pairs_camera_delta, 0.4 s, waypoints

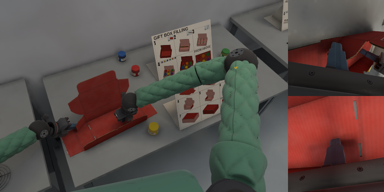R -117 131 1228, -26 49 83, 83 -32 45, 0. L -359 158 1176, 54 3 84, 67 -62 -40, 0. Base. Camera 1076, 4 -61 -80

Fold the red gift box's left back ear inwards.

R: position x=+0 y=+14 z=+13 rotation rx=-0.6 ry=+0.1 rz=+0.1 | L: position x=+24 y=+11 z=-8 rotation rx=+0.0 ry=+0.1 rz=+0.0 grip=+1 | base forward=+0 left=+0 turn_left=+0.0
